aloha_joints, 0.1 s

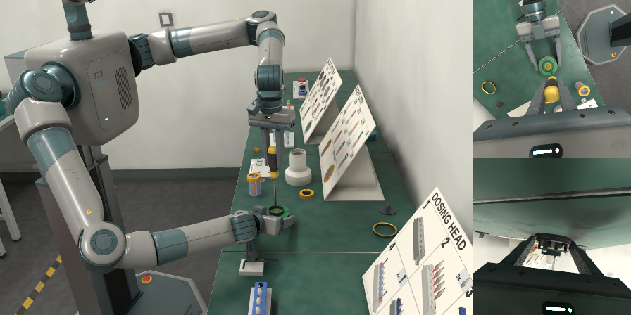R joints 40 28 -64 83 -76 41 -68, 601 47 18, 8 90 -44, -100 9 -1, 91. L joints 98 25 -106 101 94 -76 -23, 591 81 190, 0 0 -100, -99 13 0, 29. Torso joints 767. Base. Camera 963 -1026 780, -37 82 -44, 93 37 -9
[1.705, 0.429, -1.846, 1.761, 1.648, -1.334, -0.397, 0.22, 0.702, 0.483, -1.109, 1.454, -1.319, 0.708, -1.186, 0.71, 0.767, 0.000, 0.000, 0.000]

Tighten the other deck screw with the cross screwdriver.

[1.690, 0.431, -1.846, 1.759, 1.634, -1.330, -0.808, 0.00, 0.707, 0.484, -1.111, 1.457, -1.320, 0.711, -1.177, 0.64, 0.763, 0.000, 0.000, 0.000]
